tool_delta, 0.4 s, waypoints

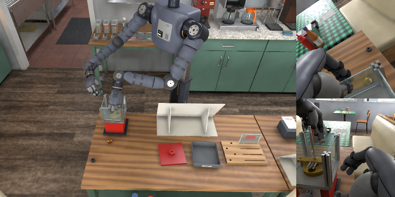R -324 1001 1221, 56 74 -37, -23 -28 -93, 41, tips 15 19 124, 24 75 125, 6 75 125, -10 40 66, -21 39 60. L -219 983 1032, -17 98 0, 3 0 100, 0, tips 14 -39 123, 22 -51 125, 5 -51 124, -10 -43 56, -22 -42 51. Base. Camera 2000, 1 65 76, 100 -1 0

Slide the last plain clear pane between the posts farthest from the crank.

R500500500500500500501t500500500i500501500m500501500r500500500l500500500 L499499503t501484494i498510496m500507497r500501500l500500500 B500500500
